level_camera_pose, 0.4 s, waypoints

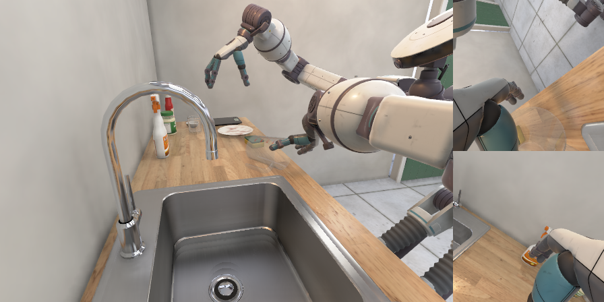R 5 87 947, 0 100 0, -99 0 -17, 119, tips 21 -13 152, 30 130 154, 6 130 155. L 206 315 801, -68 58 45, -70 -33 -63, 119, tips 21 31 142, 30 -147 142, 5 -148 144. Camera 393, -1 36 93, 100 3 0
R501522487500600500401500483119t500500500i500500500m500500500 L552579450432558545430467437119t500500500i500500500m500500500

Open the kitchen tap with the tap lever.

L545585454432558545430467437119
